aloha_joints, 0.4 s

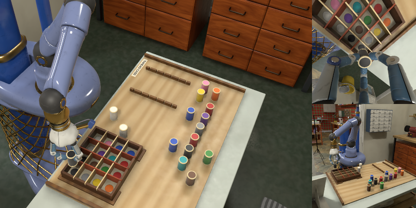R joints -9 30 -71 114 41 58 -8, 354 -294 128, 13 -1 -99, 27 -96 5, 27, tips 0 -20 145, 20 11 145, -19 11 146. Torso joints 467. Base. Camera 849 -806 1172, -25 61 -75, 90 43 6
[-0.155, 0.521, -1.244, 1.996, 0.721, 1.008, -0.144, 0.19, 0.000, -0.020, 0.145, 0.020, 0.011, 0.145, -0.019, 0.011, 0.146, 0.467, 0.000, 0.000, 0.000]

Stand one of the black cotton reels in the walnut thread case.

[-0.126, 0.528, -1.201, 2.043, 0.767, 0.941, -0.192, 0.09, 0.000, -0.001, 0.135, -0.005, -0.002, 0.131, 0.006, -0.003, 0.130, 0.467, 0.000, 0.000, 0.000]
